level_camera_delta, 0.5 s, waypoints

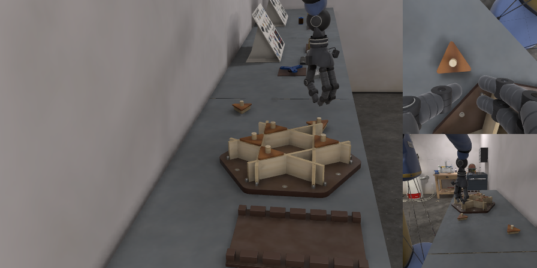R 369 544 1478, 3 100 -8, 43 -9 -90, 21, tips 0 -23 177, 15 21 178, -15 21 178. Camera 669, -3 40 92, 100 7 0

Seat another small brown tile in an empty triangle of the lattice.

R507554543501487500501t500500500i500500500m500500500
